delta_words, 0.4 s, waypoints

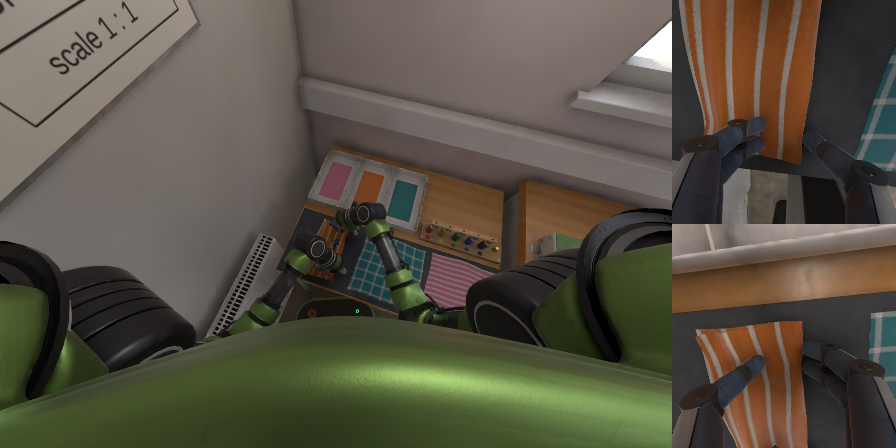R 32 854 346, -5 100 2, 94 6 -34, 38, tips 0 -28 146, 12 27 147, -12 27 147. L -23 855 190, -6 100 2, 94 7 -34, 38, tips 0 28 145, 12 -27 147, -12 -27 147. Base. Head -3 66. Camera 877, 0 91 41, 100 0 0

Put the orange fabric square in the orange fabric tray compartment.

R down 8 open 1t500501500i500500500m500500500 L down 7 close 1t500500500i500500500m500500500 B500500500 E500499
